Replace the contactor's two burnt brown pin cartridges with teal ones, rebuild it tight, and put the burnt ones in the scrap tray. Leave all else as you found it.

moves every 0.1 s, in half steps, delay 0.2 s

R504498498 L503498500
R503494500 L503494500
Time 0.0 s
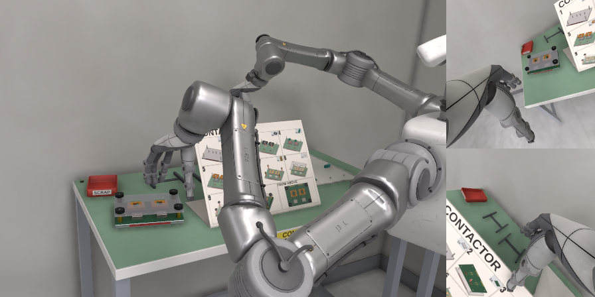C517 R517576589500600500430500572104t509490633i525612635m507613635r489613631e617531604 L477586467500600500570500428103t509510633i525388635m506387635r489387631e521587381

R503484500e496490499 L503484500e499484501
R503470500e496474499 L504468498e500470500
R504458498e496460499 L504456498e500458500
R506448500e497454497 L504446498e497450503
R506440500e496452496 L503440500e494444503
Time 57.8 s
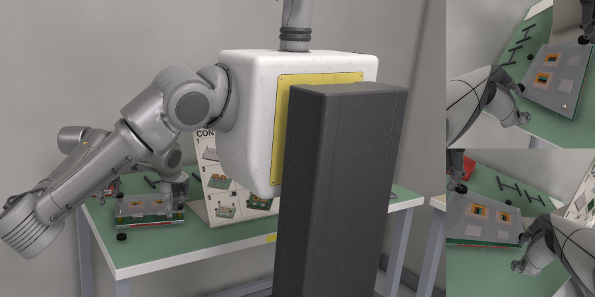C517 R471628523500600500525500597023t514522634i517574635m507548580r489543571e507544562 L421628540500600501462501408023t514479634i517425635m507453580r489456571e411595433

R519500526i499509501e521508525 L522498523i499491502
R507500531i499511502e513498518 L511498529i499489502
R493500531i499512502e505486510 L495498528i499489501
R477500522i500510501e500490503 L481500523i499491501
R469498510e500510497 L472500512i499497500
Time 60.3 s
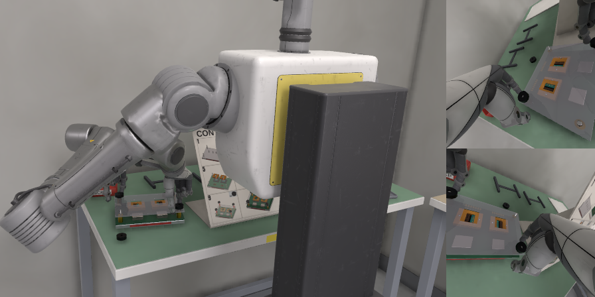C517 R471628530500600500525500597029t514522634i516586636m507548580r489544571e511545566 L422629548500600500462500408028t514478634i516414636m507453580r489456571e411596440

R499498469i501490499 L495498473i501508500
R513498471i500490499 L509498473i501507499
R526496478i499493500 L523498475e508508486
R535498489i499497500 L533498485i502506499e511512494
R537498502i499501500 L541498497e510512504
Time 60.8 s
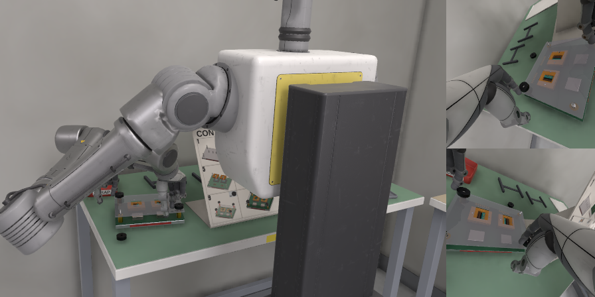C517 R468628525500600500525500597025t514522634i517578635m507548580r489544571e508547562 L418628542500600501462501407027t514479634i515418636m507453580r489456571e410594434

R533498512i500504500 L539498509i501499501e508512515
R528500520i499507501 L532500519i500496501e507512525
R517500526i499508501 L524500525i500492502e504510531
R505500530i499510502e508484515 L511498529i499489502e500504533
R491500530i499511501e502480507 L495498528i498488502e497500530
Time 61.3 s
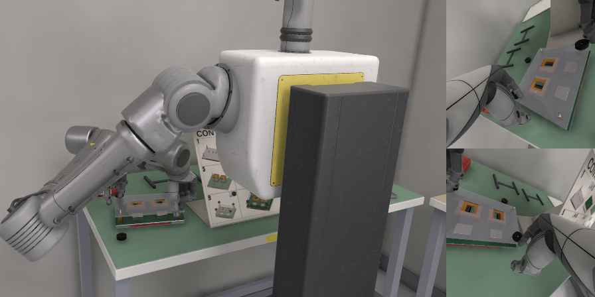C517 R475628524500600500525500597022t514522634i517572634m507548580r489544571e511547566 L426628541500600500462500407020t514478634i518430634m507454580r489456571e413597434

R478500523i500510501 L482498525i498490501e494496524
R471498511 L472500515i498494500e492492514
R469498495i501499500e492510488 L468498503e490490505
R473496485i500495500e489514482 L471496490i500503499
R479498478i500494500 L479496481i500505499
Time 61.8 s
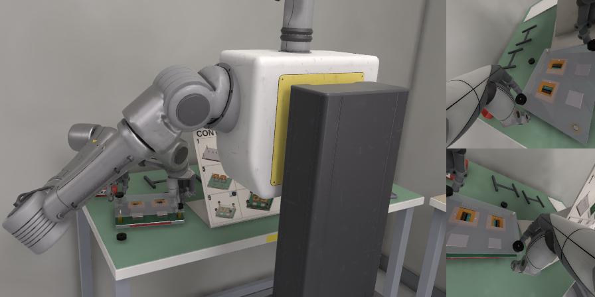C517 R473628531500600500526500597028t514522634i516585636m507548580r489544571e512544567 L424628548500600500462500408027t514478634i516415636m507453580r489456571e412597440

R489498474i500492499 L486496476i501506499
R500498470i501490499 L495498473i501509500
R513498471i500490499 L507498471i502509500
R525498476i500492499 L522496477i502508500
R531498485i499496499 L529496483i502506500
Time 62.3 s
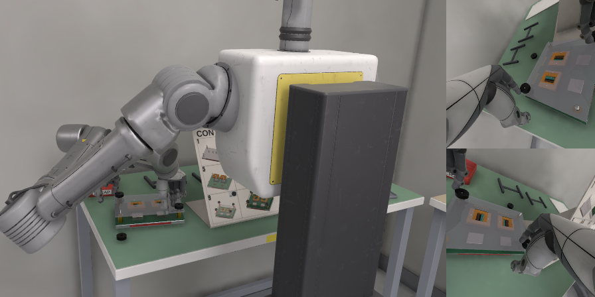C517 R467628526500600500525500597027t514522634i517582636m507548580r489544571e509547563 L418628544500600500462500407027t514479634i515416635m507453580r489456571e410594436

R521498495i499501500 Li501502500
Ri499504501 Li500499500
L501500501i499497500
Ri499506501 Li499495500
R509500503i500506501 L507498501i499494500
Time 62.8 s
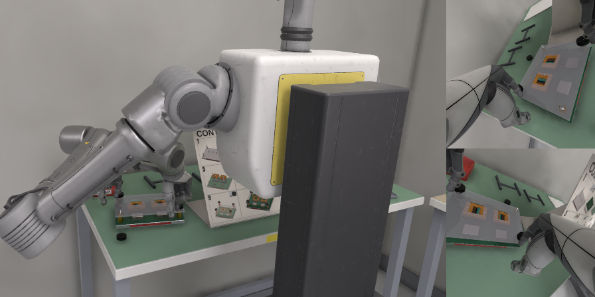C517 R471628523500600500525500597023t514522634i517575635m507548580r489544571e509547562 L422628540500600500462500408023t514478634i517425635m507453580r489456571e411595432

R520500508i500507500 L520498505i499494500
R530500514 L531498510i499493501
R531500523i499509501 L535498519i499491501
R521500530i498511501 L526498527i499489502
R505500532i498513502 L511498532i498486502
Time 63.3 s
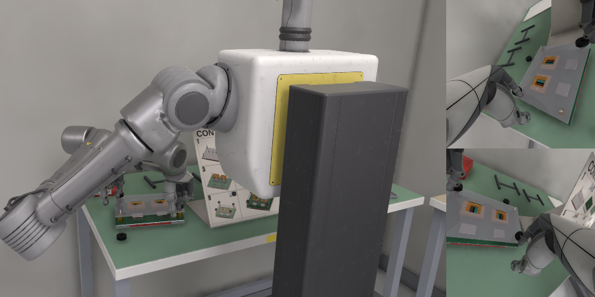C517 R474628523500600500525500597023t514522634i517574634m507548580r489544571e510547564 L424628540500600500462500407022t514478634i517427634m507453580r489456571e412596433

R491500530i499512501e502484507 L495500528i498489501
R478500521e494484497 L481500521
R473496508i501497500 L475498509i500503500
R473496494i501494500 L473494500i501506500
R475496485i501494500 L474496490i501506499
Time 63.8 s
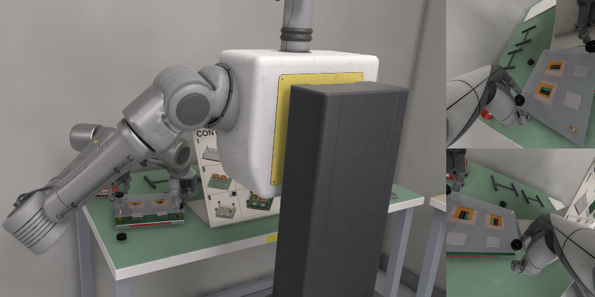C517 R474628531500600500526500597029t514522634i515587636m507548580r489544571e512544568 L425628547500600500462500408028t514478634i515413636m507453580r489456571e412597440

R478498480i501492499 L477498484i501506499
R486498474i500490499 L482498475i501508499
R499498469i500490499 L495498470i501509499
R513498471i500491499 L509498470e505504480
R526498478i500494499 L523496478
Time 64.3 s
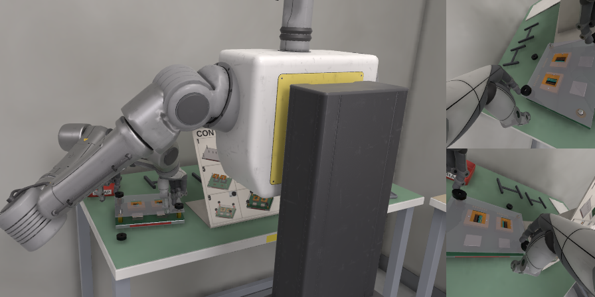C517 R468628528500600500526500597029t514522634i517585636m507548580r489544571e508544563 L419628546500600500462500408028t514479634i516415635m507453580r489456571e410594437

R535498489 L534496487
R537498502i499502500 L537498499i500498501
R533500512i499504501 L534500507i500495501
R528500520i499507501 L530500517i499493502
R518498528i499509501 L522498523i499490502
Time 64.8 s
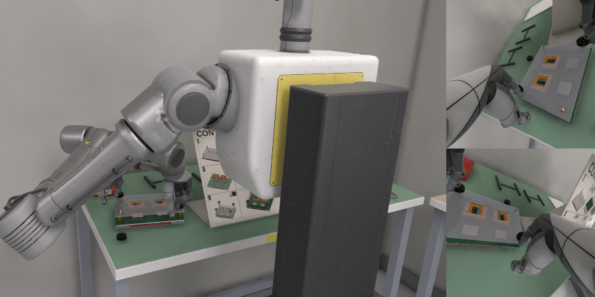C517 R472628523500600500525500597023t514522634i517574634m507548580r489544571e509545563 L422628540500600501462500407022t514479634i517426634m507453580r489456571e412595433

R507500531i499511502 L511498529i498488502
R491500530i499512502e502480507 L497498530i498489501
R477500522i500510501e499488501 L482498525i498491500
R469498510e497506494 L471498514500500500500
R472498495i500497499 L469496501i500503499
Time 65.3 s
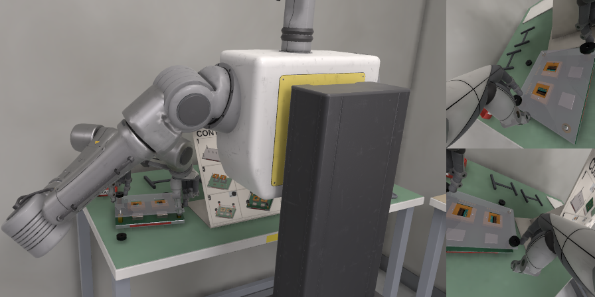C517 R476628529500600500525500597027t514522634i515582636m507548580r489544571e512543567 L427628546500600500462500408026t514478634i516418636m507453580r489456571e412597439

R475496485i500495499 L471496490i501505500
R479496478i501493500 L478496482i501505500
R488498472i501491500 L485498475i501506500
R499498469i501489499 L496498472i501507499
R513498471i500490499 L509498473
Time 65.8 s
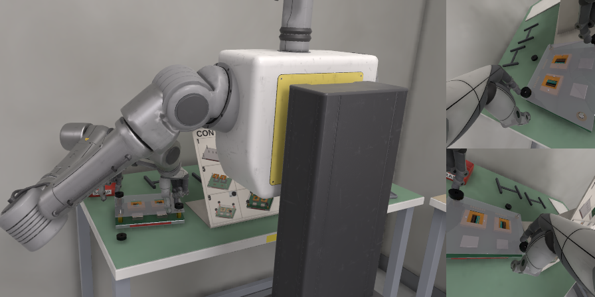C517 R468628529500600500526500597030t514522634i516587636m507548580r489544571e509544564 L419628546500600500462500408027t514479634i515416636m507453580r489456571e410594439

R526498478i499493499 L522496477i502507499
R535498489 L533496485
R537498502i499502500 L539498496
R533498512i500504500 L537500507i500498501
R526500522i500506501 L530500517
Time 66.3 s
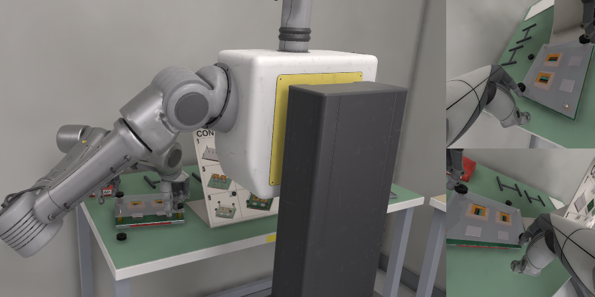C517 R471628523500600500525500597023t514522634i517575635m507548580r489544571e508545562 L421627540500600500462500408023t514479634i517425634m507453580r489456571e411594433

R517500526i499508501 L522498523i499493502
R505498530i499511502 L509498528i499490502
R491498530i499512502e503484508 L497498530i498489501e501506531
R478500523i500510501e499488501 L482498525i498490501
R468500511e497506494 L469498515i498492500
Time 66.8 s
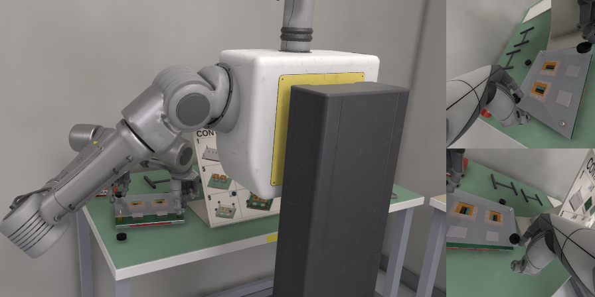C517 R477627527500600500525500597023t514522634i516575635m507548580r489544571e511544567 L427627544500600500461500408022t514478634i518427635m507453580r489456571e412597437

R469498495i500498500 L466498501
R473496485i500495500 L471498490i499500499
R479496478i500494499 L479496481i500504500
R489498474i501491499 L486496476i501506500
R500498470i501490499 L496496475i501507500
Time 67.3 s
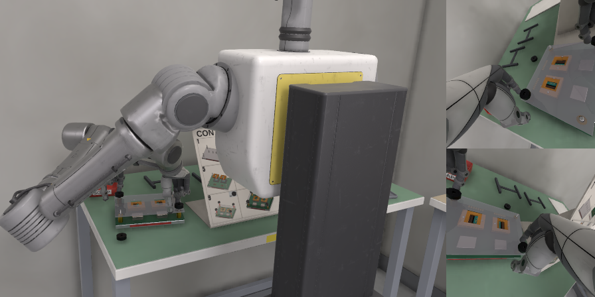C517 R469628530501600500526500597029t514522634i516587636m507548580r489544571e510544565 L420628547500600500461500408028t514478634i515414636m507453580r489456571e410595439

R513498471i500491499 L509498473i501507499
R526498478i499494499 L522498477i502507499
R536498487 L533498485i502506500
R537498502i499501500 L541498497
R534498513i500504501 L539498509i501498501
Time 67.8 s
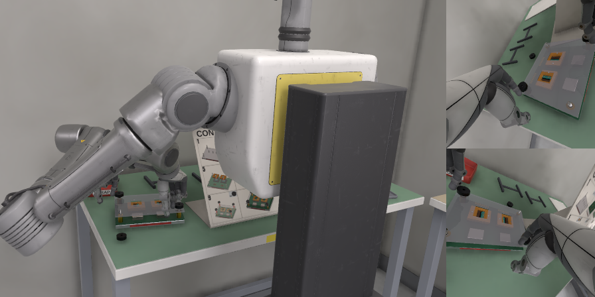C517 R468627524500600500525500597025t514522634i517577635m507548580r489544571e507545562 L418628542500600500462500407025t514479634i515420635m507454580r489456571e410594433

R526500522 L532498519i500496501
R517498526i499508501 L521498525i500493501
R505498530i499510502 L509498528i499491501
R491500530i499512502e503484508 L497498527i499490501
R478500523i500511501 L482498525i498490501
